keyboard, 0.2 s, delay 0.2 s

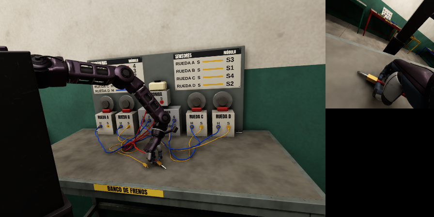R -60 413 735, 11 99 -11, -71 0 -71, 0, tips 15 28 90, 16 46 91, 5 36 57, -8 34 52, -17 34 46. Base. Camera 423, -2 22 97, 100 7 0

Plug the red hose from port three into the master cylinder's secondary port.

> x1 thumb 1 1 0 middle 0 0 -1 ring 0 0 -1 little 0 1 -2
